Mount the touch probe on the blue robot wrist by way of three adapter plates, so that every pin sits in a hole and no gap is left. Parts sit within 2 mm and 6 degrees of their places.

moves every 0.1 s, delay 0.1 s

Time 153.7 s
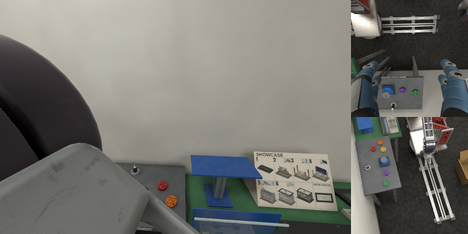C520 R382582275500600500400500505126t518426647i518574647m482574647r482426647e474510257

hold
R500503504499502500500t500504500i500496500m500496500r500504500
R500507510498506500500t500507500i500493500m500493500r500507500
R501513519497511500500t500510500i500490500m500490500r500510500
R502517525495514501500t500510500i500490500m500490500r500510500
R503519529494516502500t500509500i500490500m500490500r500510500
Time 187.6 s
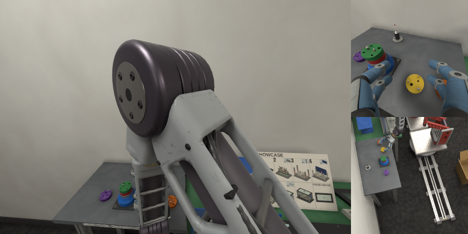C520 R468636351475557578595500530080t518452647i518548647m482548646r482452647e495506292

R507508498500518500500
R503506499500514500500
R501504499500510500500
R500503500500506500500
hold
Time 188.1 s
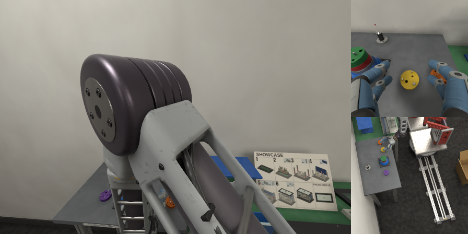C520 R471639351495557582600500505080t518452647i518548647m482548646r482452647e488510289

hold
hold
R499508503500499499500
R498516505
R498521507
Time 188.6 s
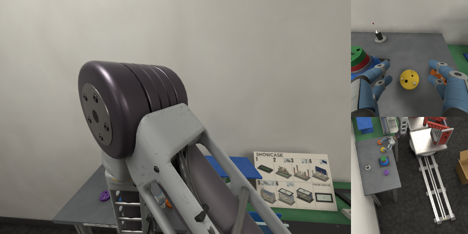C520 R471642351496557582600499505080t518452647i518548647m482548646r482452647e487511290

R499520506t500502500i500499500m500498500r500501500
R500518506t500505500i500495500m500495500r500505500
R500515505t500509500i500492500m500491500r500508500
R500511503t500511500i500489500m500489500r500511500
R500507502t500510500i500488500m500488500r500512500
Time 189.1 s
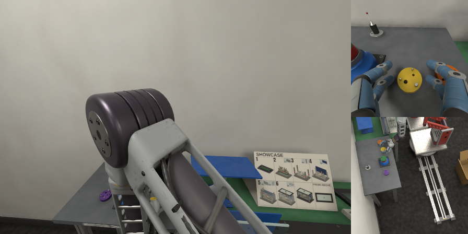C520 R470651354496557582600499505068t518458647i518543647m482542646r482458647e482520295

Rt500504500i500494500m500495500r500505500
Rt500504500i500495500m500495500r500505500
Rt500504499i500495499m500495499r500505499
Rt500514496i500481495m500480495r500521495
Rt500523492i500467488m500465488r500535488
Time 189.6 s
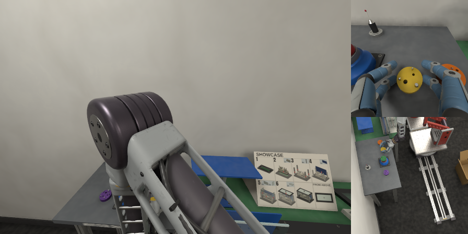C520 R470652355496557582600499505047t518468646i518531646m482535646r482465647e481522297

Rt500522492i500469488m500462487r500538486
Rt500490503i500514504m500497501r500503500
Ri500525509m500497501r500504501
Rm500496501
Rm500494500r500506500
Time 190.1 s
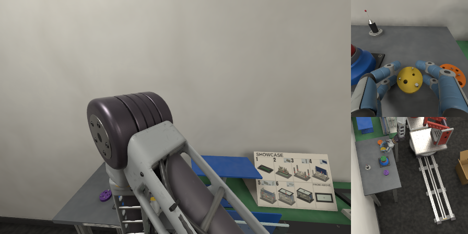C520 R470652355496557582600499505037t518472646i518525646m482535647r482465647e481522297

Rm500493499r500507499
R500497500m500492499r500508499
R499493500500501500500m500491499
R498485500500503500500r500509499
R497480500500505500500m500490498r500510498
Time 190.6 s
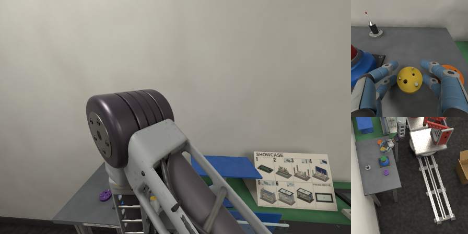C520 R470650355497557582600499504045t518469646i518530647m482535647r482465647e482521296

R496478499500505500500m500490498r500511498
R495481499500505500500m500489498
R496488499m500488498r500512497
hold
Rm500487497r500513497
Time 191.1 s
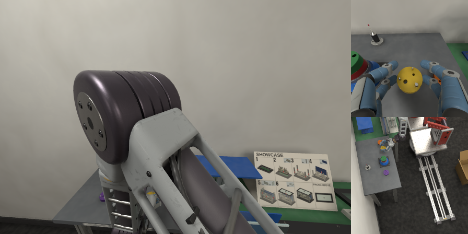C520 R468641354503557582600500497045t518469646i518530647m482534647r482466647e485513290

Rr500514497
R500498500t500498500i500502500m500488497r500512497
R499489500500503500500
R496478500500506500500i500502500m500487497r500513497
R488469499500509500500
R479467498500512500500
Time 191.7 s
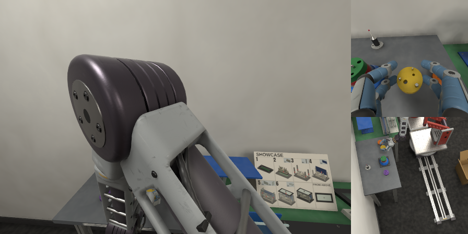C520 R467635354507557582600500491049t518468646i518532647m482534647r482466646e486510287

R468469496500515500500m500486498
R458474495500516500500r500514498
R450479493500517500500m500486497
R445484493500518500500
R443490493500518499500m500485497r500515497
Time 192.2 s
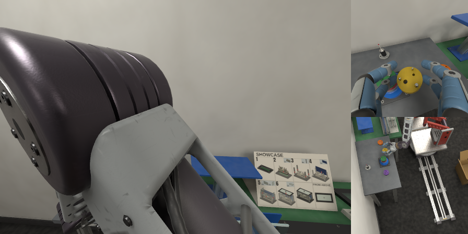C520 R448622352529557577594500465049t518467646i518532647m482534647r482466647e482509278

R445495493500519499500
R454502494500518500500
R464506496500517500500m500485497r500516497
R479507498500513500500
R490507499501509500500
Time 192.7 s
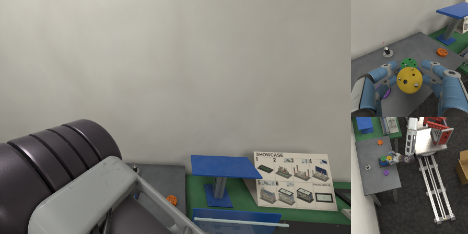C520 R425621348553557563577498437049t518467646i518532647m482534647r482466647e465529278

R497503500501505500500m500484497r500517497
hold
hold
hold
R508500509500499501500r500518496
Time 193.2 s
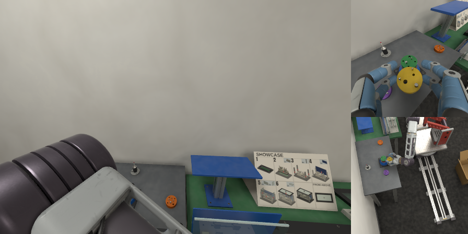C520 R424623348557556560573499432049t518467646i518532647m482534647r482466647e461535279

R516500518
R522500524m500483497
R521501524
R519502521500499501500r500519496
R515503516m500482496
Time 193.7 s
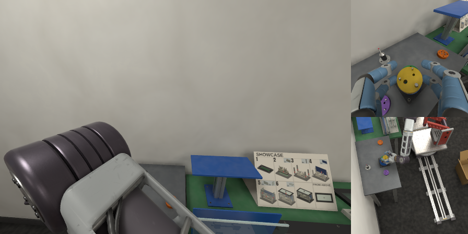C520 R432623358556557561574499433049t518467646i518532647m482534647r482466647e465532284

R509504510
R505505506
R502506502
R501506501m500481496
R500506500r500520495
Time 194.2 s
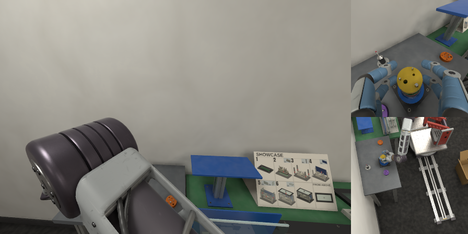C520 R436626362555557561574500433049t518467646i518532647m482534647r482466647e467532287

R500506500
R500506500
R500506500m500480495
hold
Rr500520495
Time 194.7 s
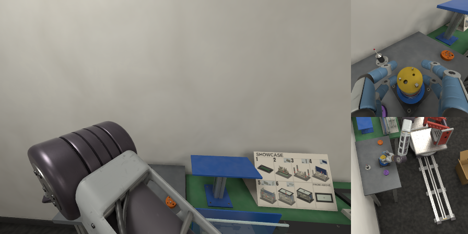C520 R436628362555557561574500433049t518467646i518532647m482534647r482466647e467533288

hold
Rm500479495r500521495
Rt500497501i500503500m500482496r500518496
Rt500494500i500506500m500485496r500514496
Rt500491500i500509500m500490497r500510497
Rt500490500i500511500m500495499r500505499
Rt500490500i500511500m500500499r500500499
Rm500502500r500498500
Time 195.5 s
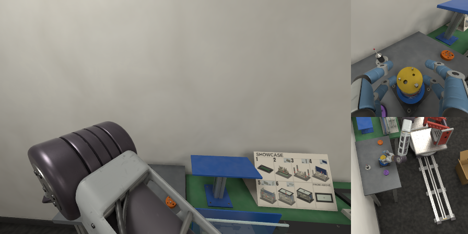C520 R436629362555557561574500433070t518457647i518542647m482535646r482465646e466534288

Ri500504500m500504500r500496500
Rm500506501r500494501
Rm500509501r500491501
Rm500509500r500491500
hold
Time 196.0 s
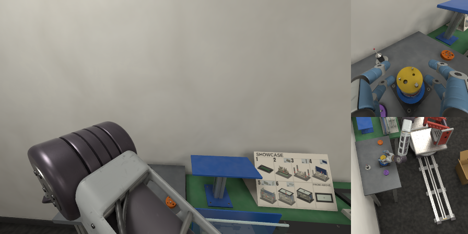C520 R436629362555557561574500433080t518452646i518548647m482543647r482457647e466534288

Rm500504500r500496500
hold
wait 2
R500493501
R499485502501499500500
R498476509501498500500
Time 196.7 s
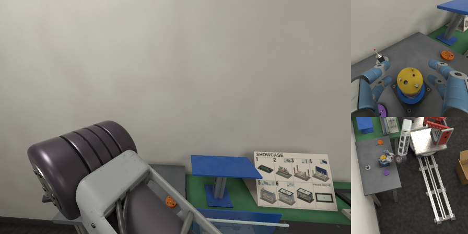C520 R436627362555557561574500433080t518452646i518548647m482548647r482452647e467533288

R496473518500496499500
R494483532501494499500
R492497543501492499500
R491512549501490499500
R491518548502490500500
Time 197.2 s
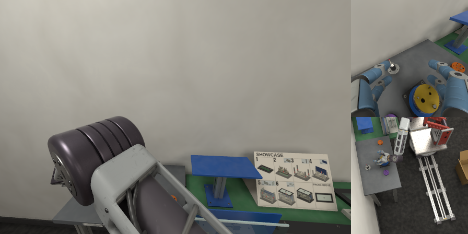C520 R433620377549556567581500441080t518452646i518548647m482548647r482452647e469532291

R491522544502490500500
R492521539501491500500
R494516531501493500500
R495511522501495500500
R497505512501497500500
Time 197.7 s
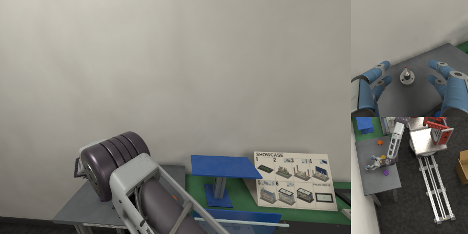C520 R428629397540555574588500453080t518452646i518548647m482548647r482452647e469545301

hold
hold
hold
R501510503
R503520507
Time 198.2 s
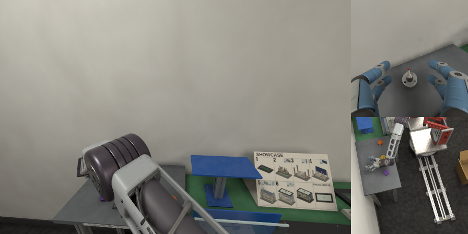C520 R428630399538554575589500454080t518452646i518548647m482548647r482452647e469547303

R504529510
R504530510
R504532511
R505531510t500503500i500498500m500498500r500501500
R504526508t500506500i500495500m500495500r500505500
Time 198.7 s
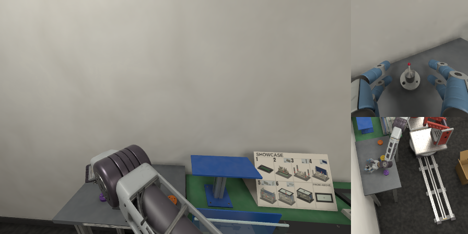C520 R430645404538554575589500454080t518452646i518548647m482548647r482452647e468558307

R503519506t500509500i500491500m500492500r500508500
R502512504t500510500i500489500m500490500r500511500
R501507502t500511500i500489500m500488500r500512500
R500502501t500503500i500495500m500495500r500505500
Rt500514498i500479496m500479496r500520496
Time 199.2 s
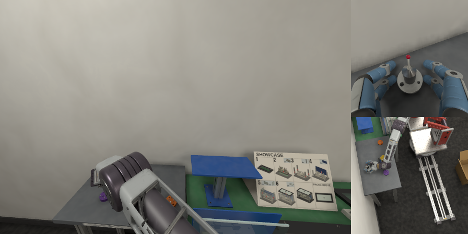C520 R431652406538554575589500454054t518466646i518535647m482536647r482464647e468565309

R500501500t500525492i500464487m500463487r500536487
Rt500532488i500456480m500453480r500546480
Rt500491502i500512503m500496500r500503500
Rt500479507i500526508m500497501r500503501
Rt500476507i500532508m500496501r500504501
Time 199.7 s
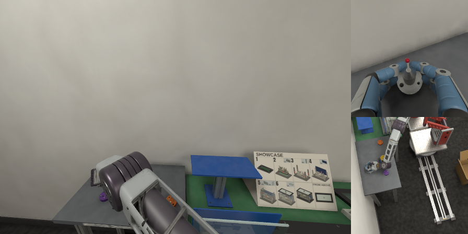C520 R431652406538554575589500454016t518482643i518513642m482534646r482466646e468565309

Rt500492502i500515503
Rt500499500i500502500m500494500r500507500
Rt500502500i500496500m500493500
Rm500492500r500508499
R501498500500499500500r500509499
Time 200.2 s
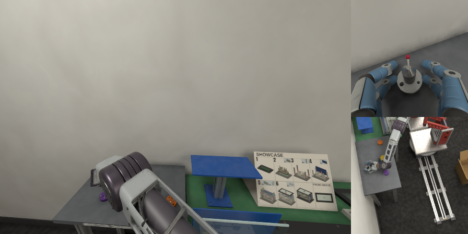C520 R431652406538554575589500454049t518468647i518533647m482535647r482465648e468565309

R501494500500498500500t500501500m500491499r500510498
R501485500500496500500
R500478499500495500500m500490498r500511498
R501477497500494500500m500489498r500511498
R501481497500494500500m500488497r500512497
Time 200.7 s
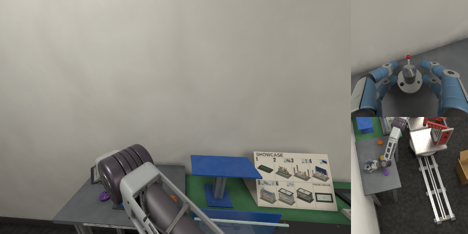C520 R431646406534554577592500460047t518469647i518531647m482535648r482466647e469558309

R501488498
Rm500487497r500513497
Rm500486497
R500499500r500514497
Rm500485497
Rr500515497
R500495499500498500500t500498500i500501500m500486497r500513497
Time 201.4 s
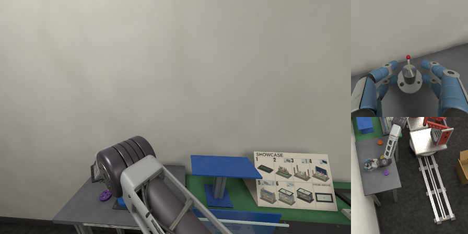C520 R431642405530554578593500464047t518469647i518531647m482534647r482466647e471551308

R501486498500494500500m500486497r500514497
R502477495500490500500m500485496
R504473490500486500500
R506473484500484500500
R509474478500483500500m500485496
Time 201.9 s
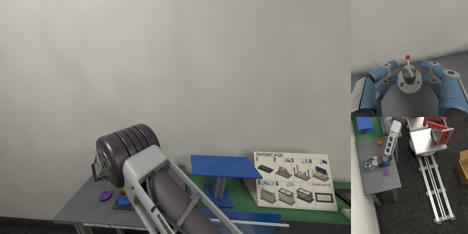C520 R432634403520554582597500477049t518467647i518532647m482534647r482466647e475539305

R510478472500482500500r500515496
R512479468499481500500
R513482465499481500500m500484497
R514484463500482500500r500516497
R513487462500482500500
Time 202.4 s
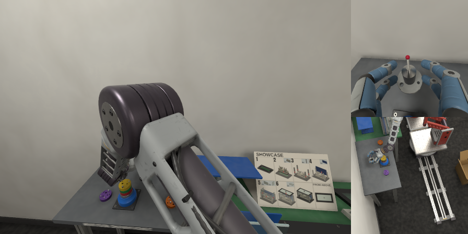C520 R437623389492554584600500509049t518467647i518532647m482534646r482466646e487516296

R513488462500482500500
R513490463499482500500r500517497
R513492464499482500500m500483497
R513494466500482500500
R512496467500481500500
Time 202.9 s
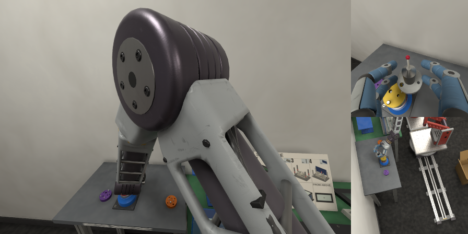C520 R443617369466555577591500540049t518467647i518532647m482534646r482466646e500501288

R510498470500481500500m500482497r500517497
R509500475500481500500r500518497
R507502480500482500500
R506504485500483500500m500482496
R503505491500485500500
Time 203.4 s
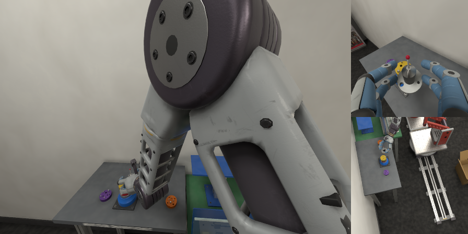C520 R448616353443554562574500568049t518467647i518532647m482534647r482466647e509496286

R502505496500489500500r500519496
R501503499500493500500m500481496
hold
hold
hold
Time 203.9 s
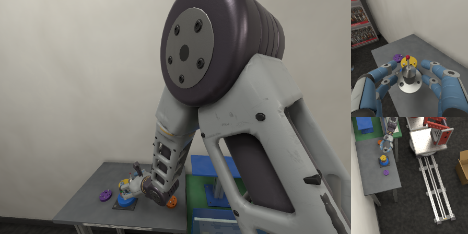C520 R448618351434554551561500579049t518467647i518532647m482534647r482466647e512496290

Rm500480495r500520495
R495500503
R486500510
R478500516499499500500
R474501519
R476503518r500521495
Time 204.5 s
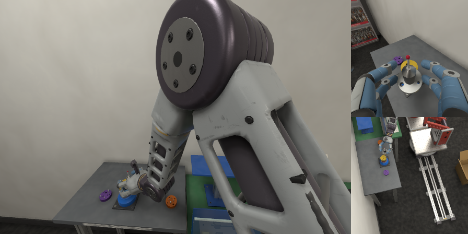C520 R443619354433555551561500580049t518467647i518532647m482534647r482466647e510498292

R480504514m500479495
R486504510
R491505506500499500500
R496505503
R499505501m500479494r500521494
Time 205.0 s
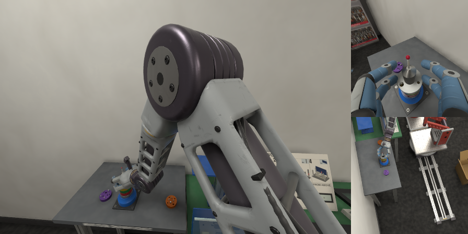C520 R434621361433555550560501580049t518467647i518532647m482534647r482466647e505503295

R500506500
R500507500m500478494r500522494
R500506500
R500506500
R500504500
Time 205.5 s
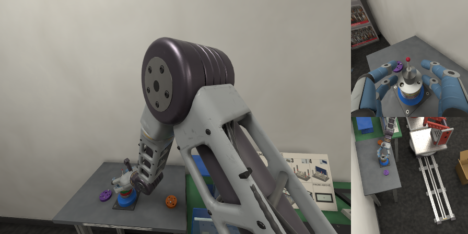C520 R434624361433555549560501580049t518467647i518532647m482534646r482466646e503505297

Rm500477494
hold
Rr500522494
hold
Rt500497500i500504500m500480495r500519495
Rt500493500i500507500m500484496r500515496
Rt500490499i500510499m500489497r500510497
Rt500489500i500512500m500494499r500505499
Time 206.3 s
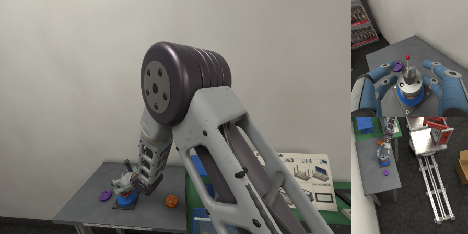C520 R434625361433555549560501580058t518463647i518537647m482534646r482466646e503505298

Rt500489500i500512500m500500499r500499500
Rt500490500i500511500m500506501r500493501
Rt500493500m500509501r500490501
Rm500512501r500488501
Rm500512500r500488500
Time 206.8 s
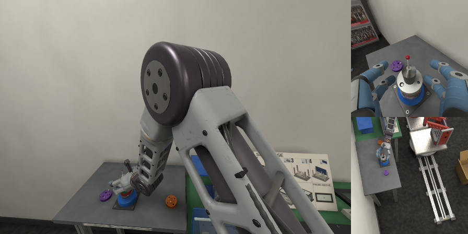C520 R434625361433555549560501580088t518448647i518552647m482541647r482458647e503505298

Ri500501500m500510500r500491500
hold
hold
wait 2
R501496500
R501488499
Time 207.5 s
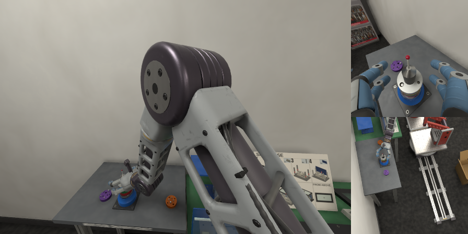C520 R434625361433555549560501580090t518447647i518553647m482552647r482448647e503505298

R505475496
R510462492
R517454487
R523452483
R525457482
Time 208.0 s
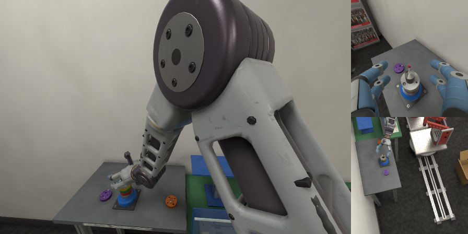C520 R438611358433555549560501580090t518447647i518553647m482552647r482448647e511496288

R522465483
R515478488
R508490494
hold
hold
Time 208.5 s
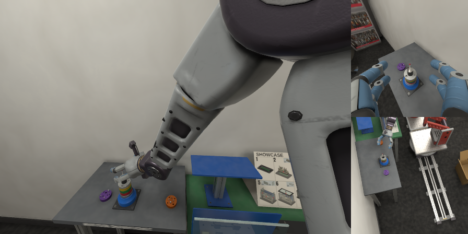C520 R447595351433555549560501580090t518447647i518553647m482552647r482448647e524486274

hold
hold
hold
hold
hold
